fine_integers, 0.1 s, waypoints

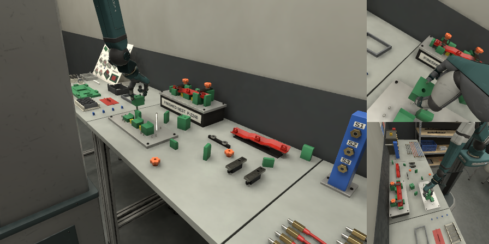R 268 -491 102, 26 4 -96, -1 -100 -4, 25, tips 14 18 124, 14 72 125, 6 45 63. Base. Camera -633 4 445, 69 -59 -42, -64 -77 3
26809,-49132,10240,-30767,164,-4139,2463,1429,1849,12393,1446,7157,12496,616,4468,6319,0,0,0

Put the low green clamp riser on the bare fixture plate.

26810,-49142,10029,-30770,168,-4134,976,1473,3856,11914,1720,5266,12006,618,4474,6317,94,0,8
